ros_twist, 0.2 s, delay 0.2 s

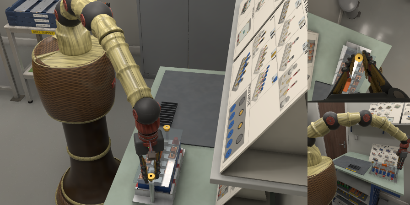R 507 -655 154, 0 0 -100, -94 -33 0, 25. Base. Camera 706 -1544 1136, -16 79 -59, 99 16 -4

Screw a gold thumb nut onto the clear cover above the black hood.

twist: {linear: {x: 0.003, y: -0.001, z: -0.012}, angular: {x: 0.00, y: 0.00, z: 0.00}}
gripper: {position: 0.015}
cmd_vel: {linear: {x: 0.000, y: 0.000}, angular: {z: 0.00}}
